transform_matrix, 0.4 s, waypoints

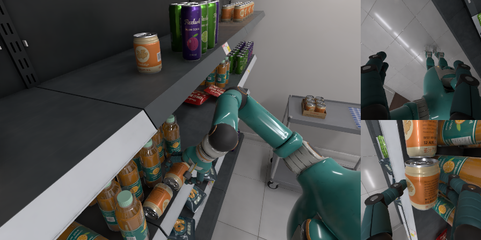R 461 -314 76, 40 -41 -82, 58 -59 57, 58, tips 0 -34 145, 12 41 147, -12 41 147. L 382 241 145, 0 0 -100, 0 -100 0, 126, tips 0 75 145, 12 -74 147, -12 -74 147. Camera 588 118 578, -26 -80 -54, -94 34 -5
right matrix: 0.713 0.578 0.396 0.461 0.701 -0.587 -0.405 -0.314 -0.002 0.567 -0.824 0.076; gripper: 0.058; thumb: 0.000 -0.034 0.145; index: 0.012 0.041 0.147; middle: -0.012 0.041 0.147
left matrix: 1.000 0.001 0.000 0.382 0.001 -1.000 0.001 0.241 0.000 -0.001 -1.000 0.145; gripper: 0.126; thumb: 0.000 0.075 0.145; index: 0.012 -0.074 0.147; middle: -0.012 -0.074 0.147

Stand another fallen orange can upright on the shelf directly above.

right matrix: 0.710 0.538 0.454 0.443 0.704 -0.541 -0.460 -0.296 -0.002 0.646 -0.763 0.091; gripper: 0.043; thumb: 0.000 -0.009 0.138; index: 0.012 0.022 0.144; middle: -0.012 0.021 0.144
